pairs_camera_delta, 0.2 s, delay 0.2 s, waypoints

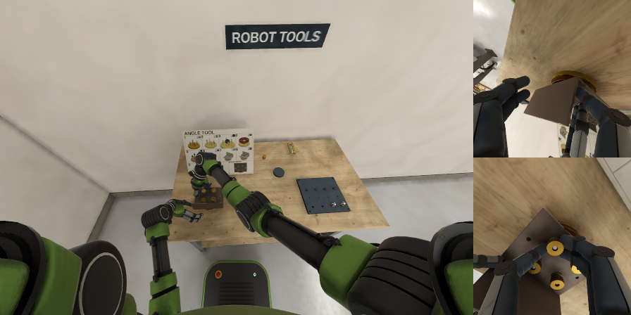R -186 193 888, 1 62 79, 61 -63 49, 16, tips 0 -14 145, 12 20 146, -12 17 146. L -209 272 804, 61 34 72, -58 -42 70, 69, tips 0 44 145, 12 -42 146, -12 -42 147. Base. Head 0 52. Camera 887, 0 -62 -78

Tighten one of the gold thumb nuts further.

R: position x=-2 y=-2 z=+1 rotation rx=-0.1 ry=+26.2 rz=+34.1 grip=-14 thumb thumb_x=+0 thumb_y=+14 thumb_z=-6 index index_x=+0 index_y=-12 index_z=-4 middle middle_x=+0 middle_y=-11 middle_z=-4 | L: position x=+1 y=+0 z=+0 rotation rx=-0.2 ry=-0.2 rz=+0.7 grip=-1 thumb thumb_x=+0 thumb_y=-1 thumb_z=+0 index index_x=+0 index_y=+0 index_z=+0 middle middle_x=+0 middle_y=+0 middle_z=+0 | base forward=+0 left=+0 turn_left=+0.0 | head pan=-0.9 tilt=-0.2
